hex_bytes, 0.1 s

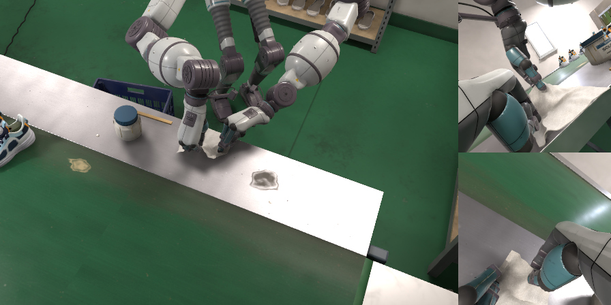R -53 1135 875, 10 97 22, -44 25 -86, 0, tips 20 48 154, 25 65 155, 9 56 78. L 26 1177 899, -45 79 -42, 57 62 54, 0, tips 30 -54 100, 26 -60 154, 8 -54 93. Camera 1997, 3 80 60, 100 -4 0

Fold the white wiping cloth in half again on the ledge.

7F67947F57C77F7803FFF800800800800800800800800800800800800800800800FFF8008008008018117F2800800800
